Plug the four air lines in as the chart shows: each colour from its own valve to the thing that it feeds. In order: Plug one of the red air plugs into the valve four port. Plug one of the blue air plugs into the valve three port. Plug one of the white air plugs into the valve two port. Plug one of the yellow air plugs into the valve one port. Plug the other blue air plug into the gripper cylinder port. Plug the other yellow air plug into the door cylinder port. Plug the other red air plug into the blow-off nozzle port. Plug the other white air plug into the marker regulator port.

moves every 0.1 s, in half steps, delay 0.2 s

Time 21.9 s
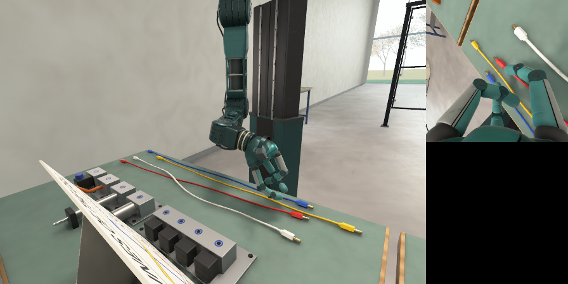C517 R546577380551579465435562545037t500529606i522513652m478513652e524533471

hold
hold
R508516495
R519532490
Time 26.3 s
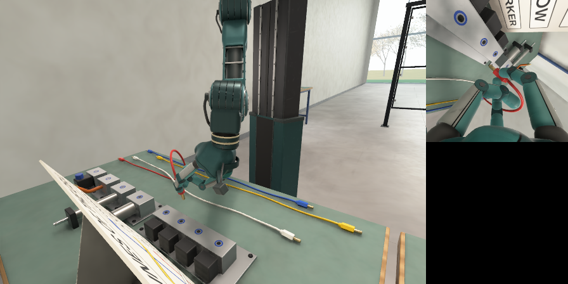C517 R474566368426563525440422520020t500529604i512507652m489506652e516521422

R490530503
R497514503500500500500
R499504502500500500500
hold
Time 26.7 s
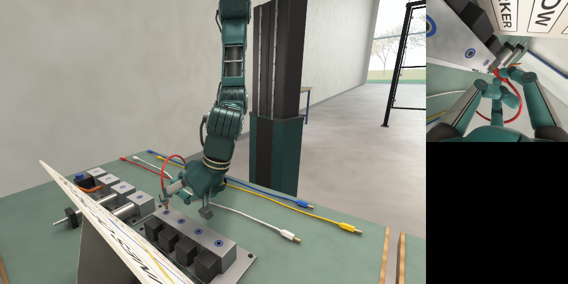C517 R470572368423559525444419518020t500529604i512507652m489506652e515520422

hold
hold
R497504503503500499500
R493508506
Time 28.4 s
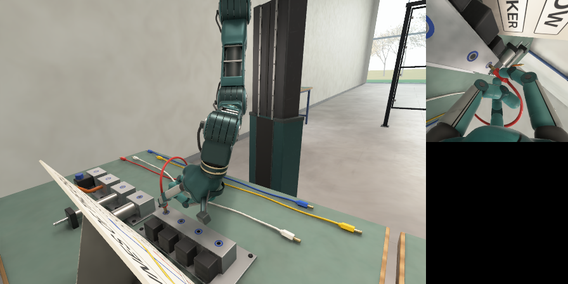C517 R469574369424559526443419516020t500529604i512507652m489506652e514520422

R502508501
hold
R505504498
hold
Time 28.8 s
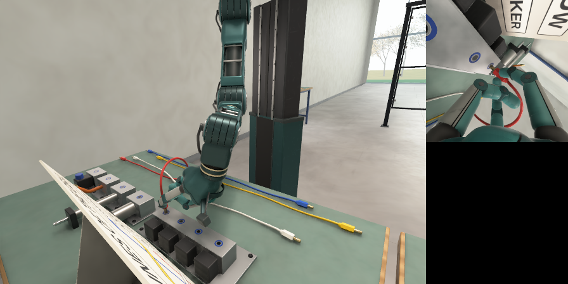C517 R469575369424559527443419515020t500529604i512507652m489506652e514520421

R504506500
R503510499
R500514500
hold
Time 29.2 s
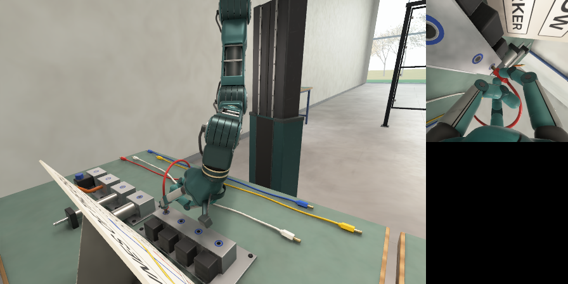C517 R470576369424559527443419516020t500529604i512507652m489506652e515520421

hold
hold
hold
hold
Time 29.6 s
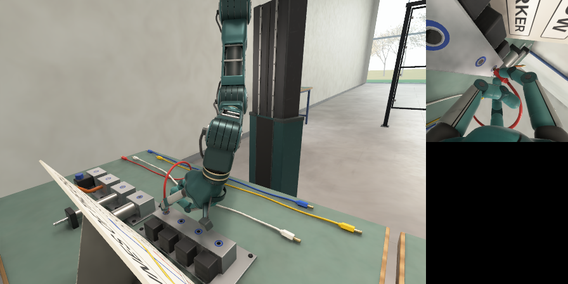C517 R470577369424559527443419515020t500529604i512507652m489506652e515520421

hold
hold
hold
hold
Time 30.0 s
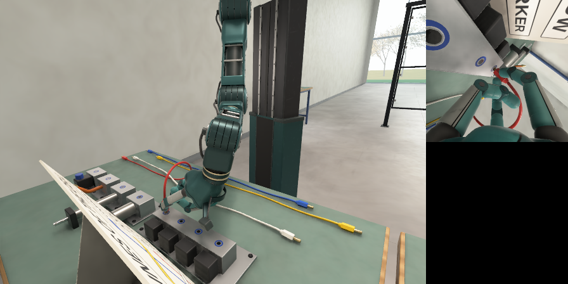C517 R470577369424559527443419515020t500529604i512507652m489506652e515520421

Rt500500499i507504500m494504500
Ri508505499m492505499
Rt500500501
Ri506503500m494503500
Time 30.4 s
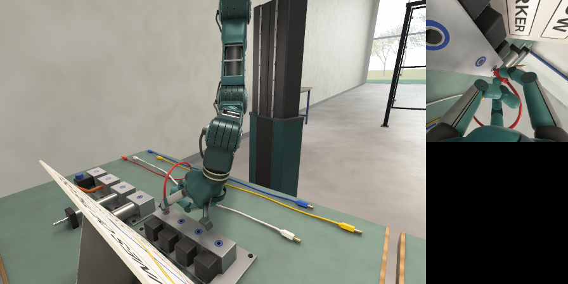C517 R470577369424559527443419515023t500529604i513508651m487507651e515520421

R500500500t500500502i500500501m499500501
Rt500500502i498499501m501499501
Rm502499501
hold
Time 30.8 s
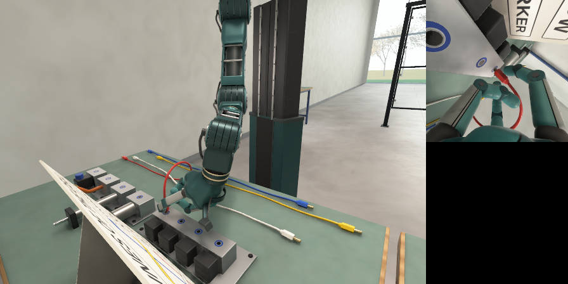C517 R470578369424559527443419515032t500529605i519511652m481511651e515520421

hold
R498492499497502501500
R497484501497504503500
R492480504496504505500
R487482506496504505500
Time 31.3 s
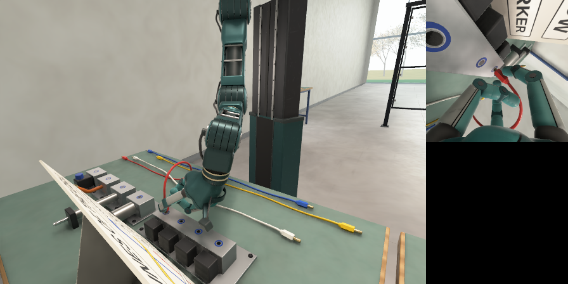C517 R470577369424559527443419517030t500529607i518510652m483510652e515520421

R490490505
hold
hold
hold
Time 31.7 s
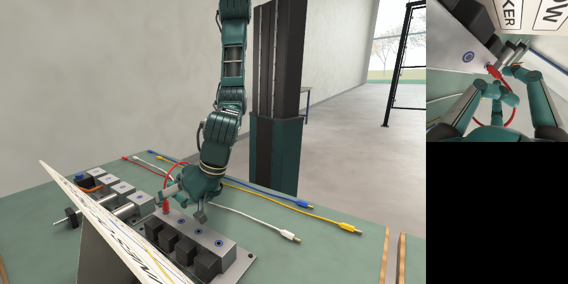C517 R468574370423558527446418520030t500529607i518510652m483510652e514521422

Ri492495501m508495501
Ri488493497m512493497
Ri487493496m513492496
Ri485491492m516491492
Ri484491490m517490490
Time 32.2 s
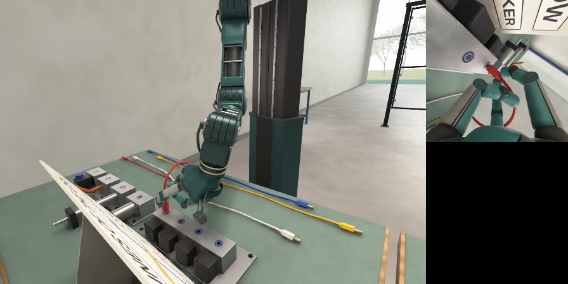C517 R468574370423558527446418520021t500529607i512507652m489507653e514521422

Ri484491490
hold
Rt500500498m516491490
hold
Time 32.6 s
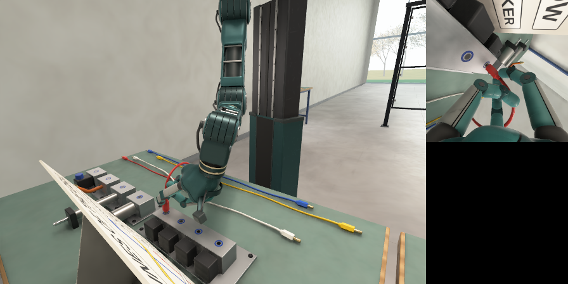C517 R468573370423557527446418520019t500529606i510506652m490506652e514521422

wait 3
R498504499
R496506499
R496510499
R498512499
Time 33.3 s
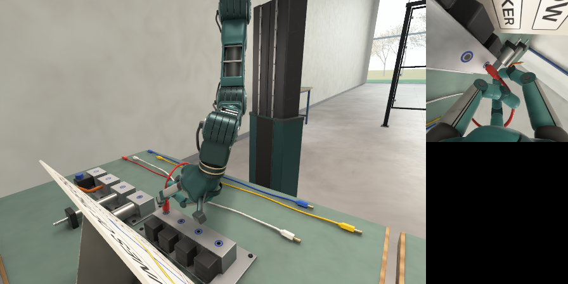C517 R467574370423557527446418520019t500529605i510506652m490506652e514520422

R500516500
R500518500
R500520500
R500522500
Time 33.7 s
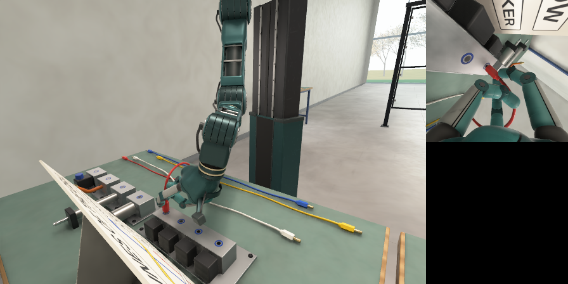C517 R467574370423557527447418520019t500529605i510506651m489506652e514520422

hold
R500516500
hold
Rt500500501
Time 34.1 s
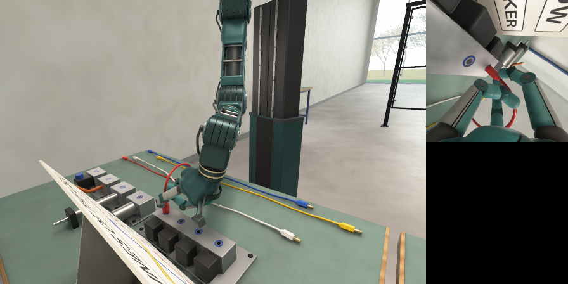C517 R467575370422557527447418520019t500529605i510506651m489506652e514520421

Rt500500502
hold
R500514500
R500508500t500500498
R500502500
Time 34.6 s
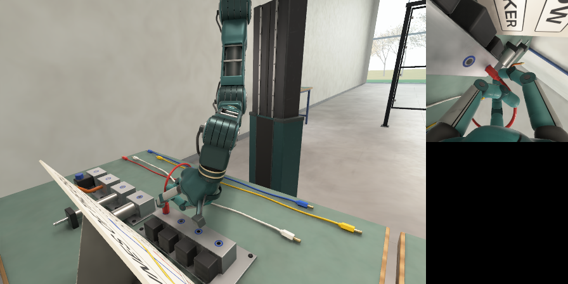C517 R467575370422557527447418520019t500529607i510506651m489506652e514520421

R500498500
R500494500
R503494499
R503494499
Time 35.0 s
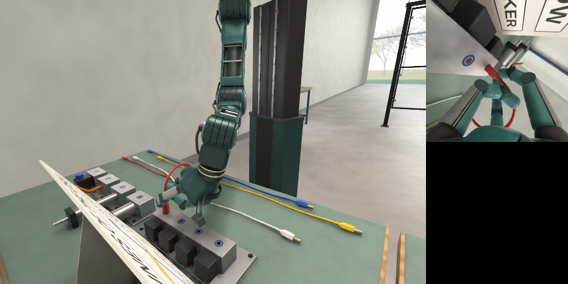C517 R467575370423558527446418519018t500529605i510506651m490506652e514521422

Rt500500501
Rt500500502
hold
hold
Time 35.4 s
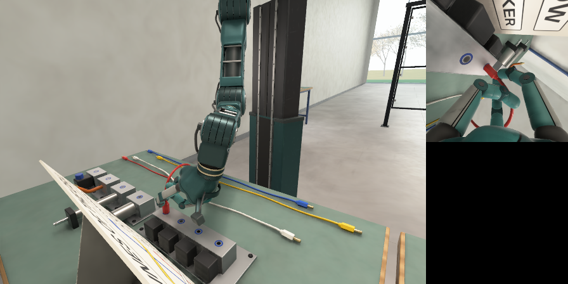C517 R467574370423558527446418519016t500529605i508505651m491505652e514521422

Rt500500498i503502498m498501498
Ri508505499m492505499
hold
Ri508505499m492505499
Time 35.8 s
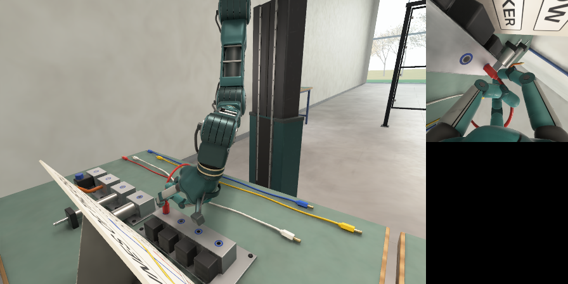C517 R467574370423558527446418519018t500529605i510506650m490506651e514520422

Ri510506501m490506501
Rt500500501i507504502m494504502
Ri504502503m497502502
Rt500500502
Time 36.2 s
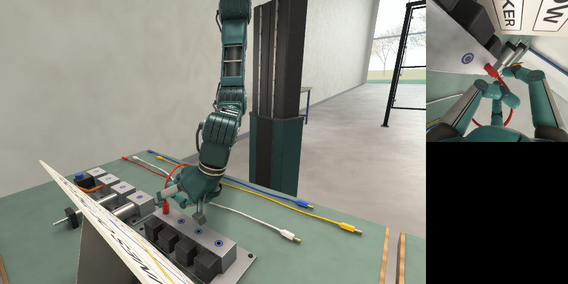C517 R467574370423558527446418519035t500529604i521512650m479512651e514520422

hold
hold
R517496494
R540494489
R570490490493502491500i499500500
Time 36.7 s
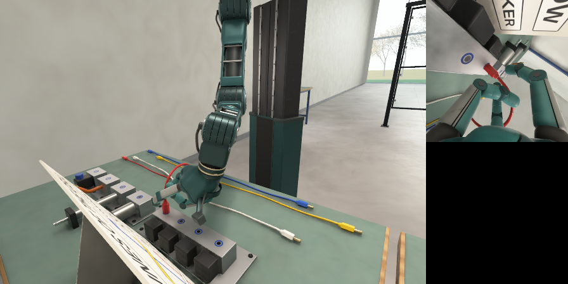C517 R468574370423558527446418520038t500529606i523513652m477513652e514520422

R595488497486506480500
R608486513478508466500
R610488526474510456500
R606490537471512451500
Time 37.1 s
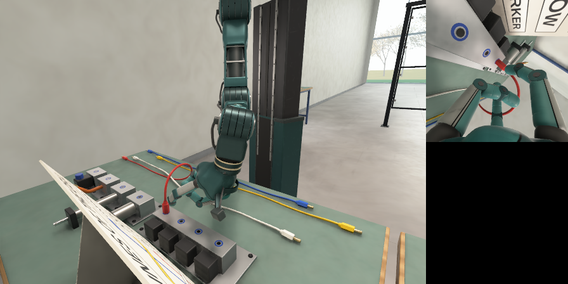C517 R483572368429566525439425526037t500529607i522513652m478513652e519523426

R600492541471512451500
R595494544471512451500
R592496545470512448500
R591496547470510448500
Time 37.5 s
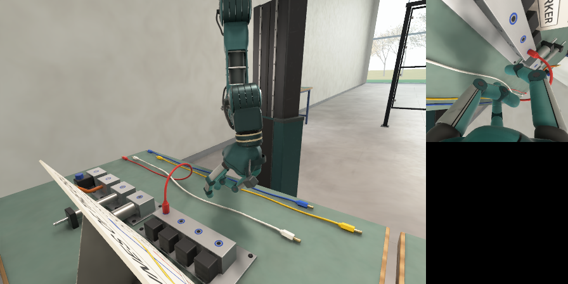C517 R506571375457589513421456543037t500529606i522513652m478513652e521529441

R591496547470510448500
R591496547472512449500
R591498547472512449500
R594502546472512449500
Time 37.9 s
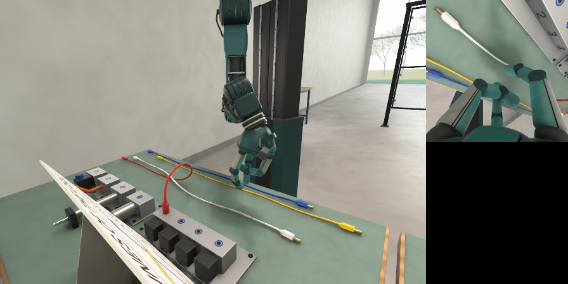C517 R526570384492600494416496554037t500529607i522513652m478513652e522533462

R595508542472510449500
R593522532474510454500
R586534521479510460500
R559542507488508476500
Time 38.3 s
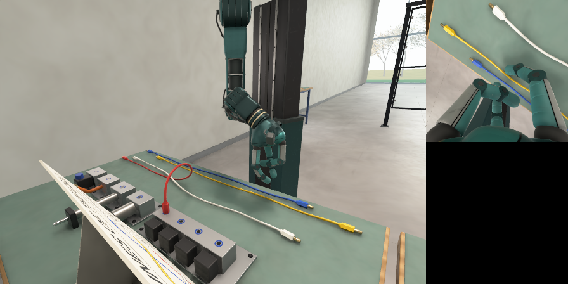C517 R546570392525594475426535558037t500529606i522513652m478513652e523531484

R532542495495504490500
R512528490
R503512493
hold
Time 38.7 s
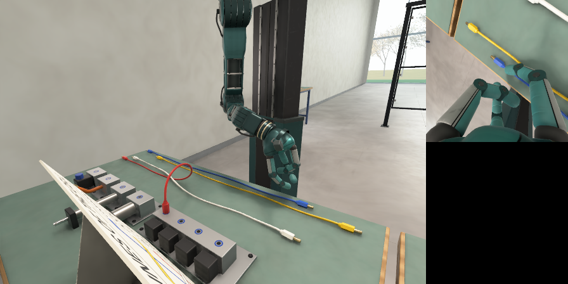C517 R558578393537587467435549558037t500529606i522513652m478513652e521530488

R500500500
hold
hold
hold
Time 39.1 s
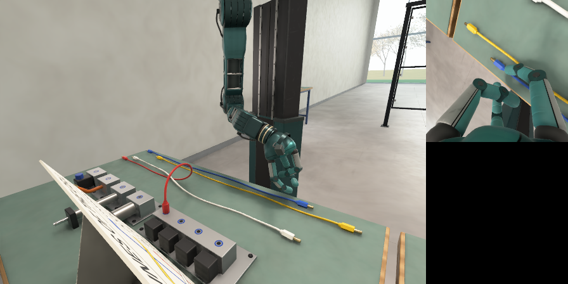C517 R558579393537587467435550558037t500529607i522513652m478513652e521530487

R507514494
R515530488
R521542484498498499500
R520544482
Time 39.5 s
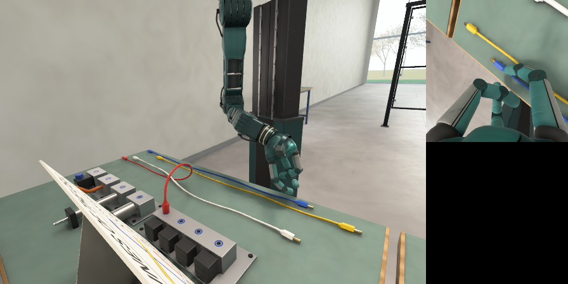C517 R559581391537587467435550558037t500529606i522513652m478513652e520531486

R516536485
R510526491
R506512496
hold
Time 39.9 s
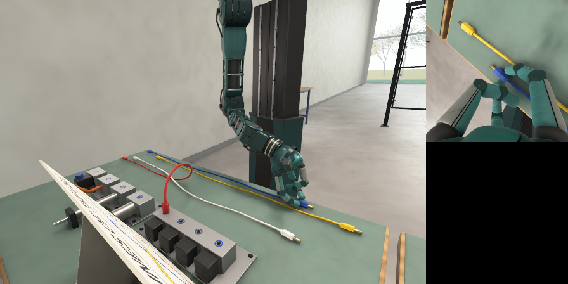C517 R562589388538586467435550557037t500529607i522513652m478513652e520532481

hold
hold
Ri491495501m509495500
Ri489493498m512493498
Ri487493497m512493497
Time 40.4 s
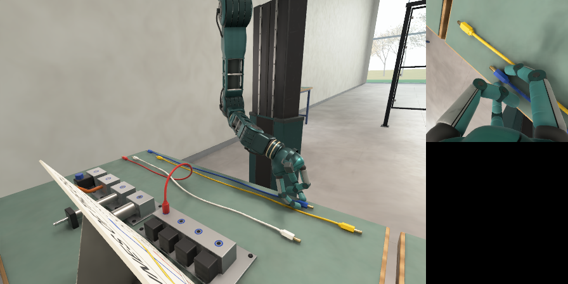C517 R563589388538586467435550557035t500529607i521512653m479512652e520532481

Ri486492494m513492495
Ri487492494m513493495
Ri486492492m514492493
Ri486492492
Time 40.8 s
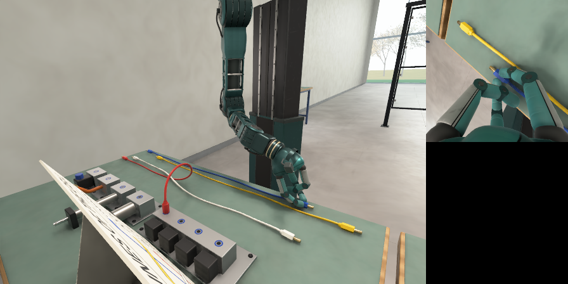C517 R563589388538586467435550557021t500529607i511507652m488507652e520532481

Rt500500499
Rt500500498m513493493
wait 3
R493486506
R483468511501498503500
R462454505503492514500
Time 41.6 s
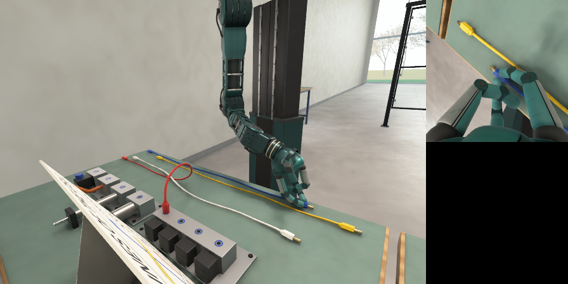C517 R563589388538586467435550557021t500529605i511507652m488507652e520531481

R440448495504486529500
R421450483508480541500
R414458474512478549500
R412464467512478554500
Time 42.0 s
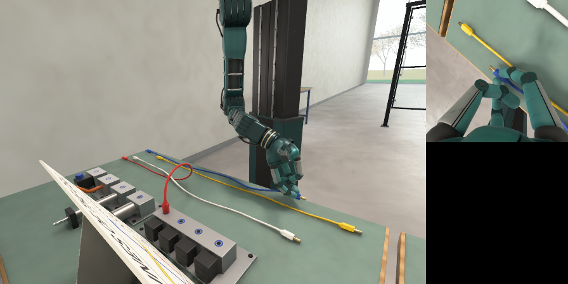C517 R553580389528591470425540552020t500529605i511507652m488507652e522532480

R414468466511476555500
R416472467514476554500
R417474465514476554500
R420476464514478554500
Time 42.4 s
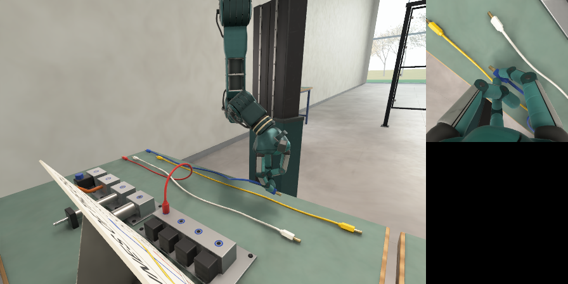C517 R535573383497598480409505540020t500529605i511507652m489507652e522533464

R420478462516476555500
R420480462516476555500
R420484464516478555500
R419486466514478554500
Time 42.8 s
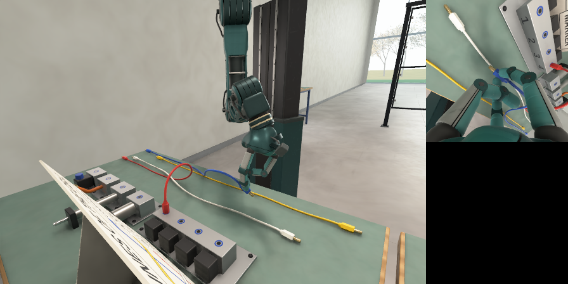C517 R517568376463592486409467524020t500529605i511507652m489507652e522531449

R419490466517476553500
R419496466517476553500
R418504463517478553500
R423518467515480546500
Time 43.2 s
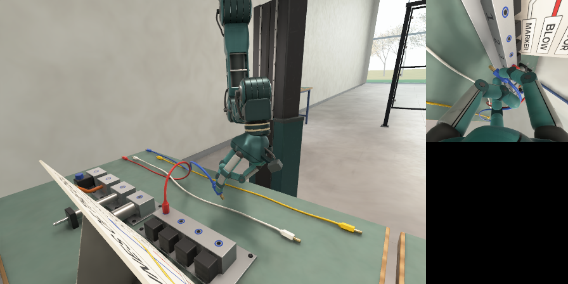C517 R499565369433574487426433505020t500529605i511507652m489507652e523529440

R431532472512482536500
R452540484506488524500
R475540493
R490528498
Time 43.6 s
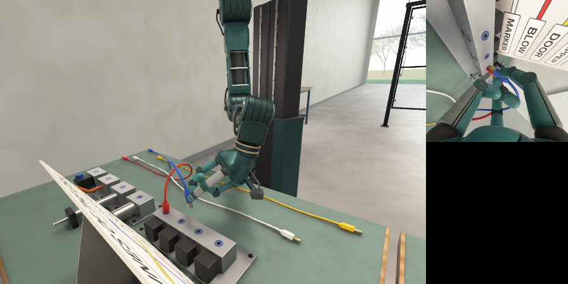C517 R482570362416551483450414488020t500529605i511507652m489507652e522527436

hold
hold
hold
hold
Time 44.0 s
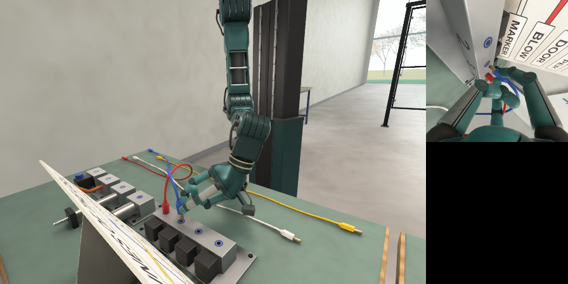C517 R481573362415550482451413488020t500529605i511507652m489507652e522527436

hold
hold
hold
hold
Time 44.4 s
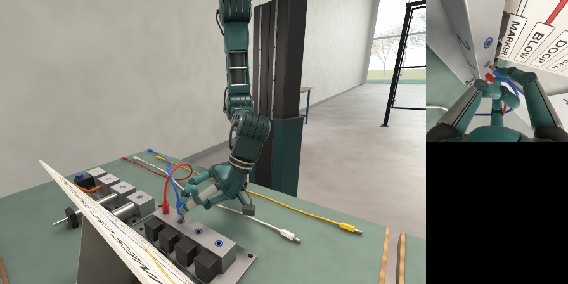C517 R481573362415550482451414488020t500529605i511507652m489507652e522527436

hold
hold
hold
R498502499504500500500
R494502500508500501500
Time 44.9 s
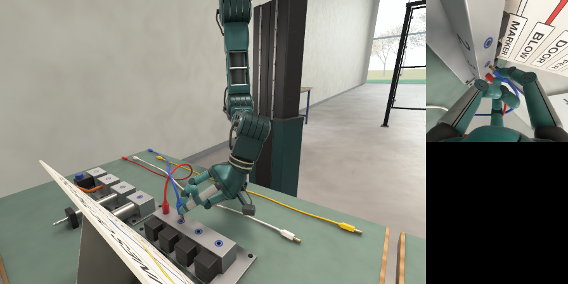C517 R481573362415550482451414488020t500529605i511507652m489507652e522527436

R494504500508500501500
R496506499
R500506500502500501500
hold
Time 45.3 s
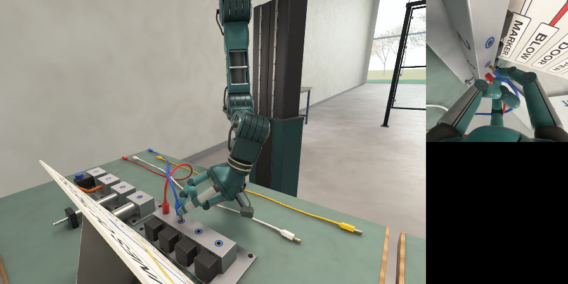C517 R480574361415551484451414485020t500529605i511507652m489507652e521527434

hold
R500500500
hold
hold
hold
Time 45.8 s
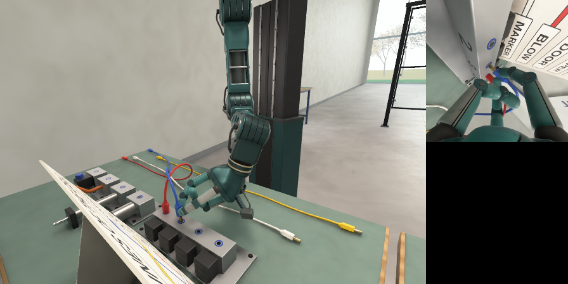C517 R480575361415551484452414484020t500529605i511507652m489507652e522527434

hold
hold
hold
hold
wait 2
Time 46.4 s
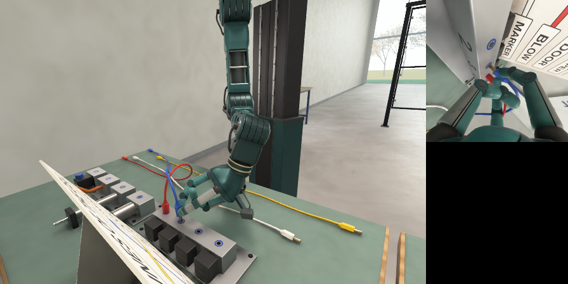C517 R480575361415551484452414484020t500529605i511507652m489507652e522527433

hold
R500502500502500501500
R500504500504500501500
R500504500
R500506500
R502506501
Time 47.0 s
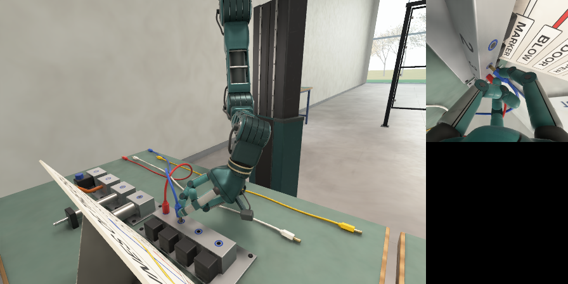C517 R480575361415550485452414483020t500529605i511507652m489507652e522526433

R504504501
R506502502
R504506501
R502510501
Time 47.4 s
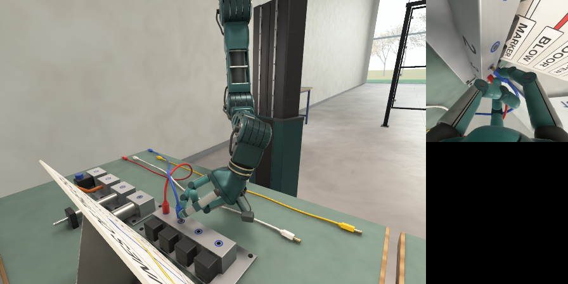C517 R481576362415550485452414483020t500529605i512507652m489507652e522526433

R500512500
R500510500
R500508500
R500504500
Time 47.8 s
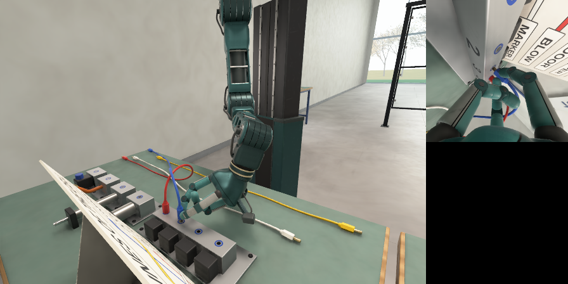C517 R481578362415550485452414483020t500529605i512507652m489507652e522526433

hold
hold
Ri490494494m509495495
Ri508505500m492505500
Rt500500501i508505499m492505499
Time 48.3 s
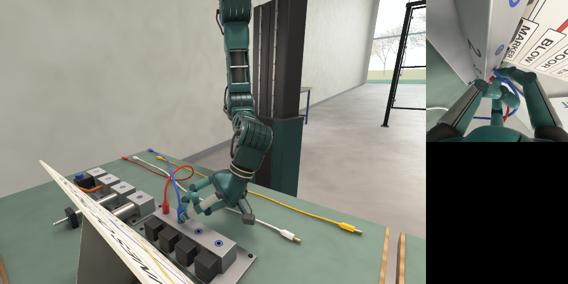C517 R481578362415550485452414483021t500529605i512507652m489507652e522526433

Ri508505499m492505499
Rt500500501i504502500m496503500
Rt500500501i500500501m500500501
Ri498499501m502499501
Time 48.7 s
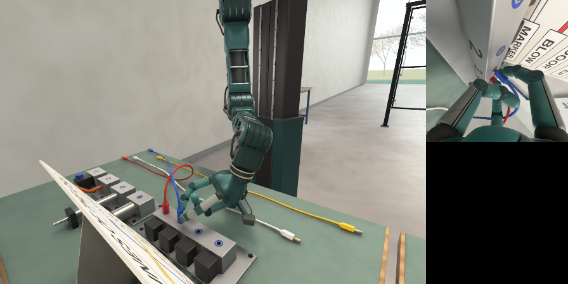C517 R481578362415550485452414483033t500529606i519511651m481511651e522526433

Ri498499501m502499501
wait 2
R498490499496504499500
R496482499492508499500
R492478499490510498500
R488482498490510498500
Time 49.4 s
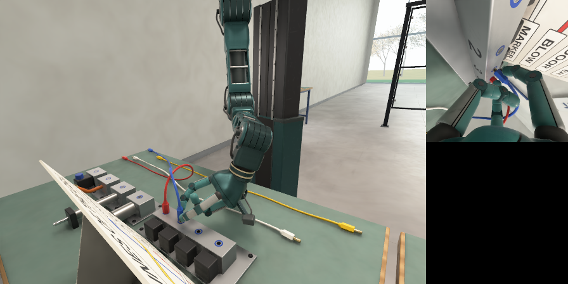C517 R481576361415550486451414487030t500529606i518510652m482510652e522526433

R490488498
hold
hold
hold
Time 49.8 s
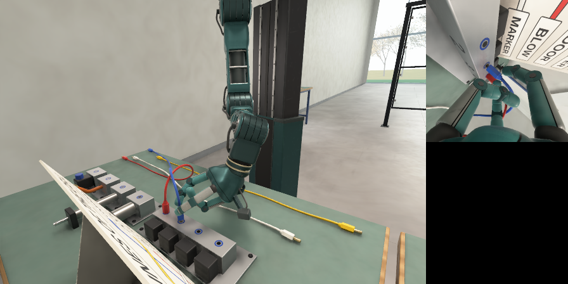C517 R479574361415551488450414493030t500529606i518510652m482510652e521526433

Ri488493497m512493497
hold
Ri488493496m512493496
Ri487493494m513492494
Ri487492494
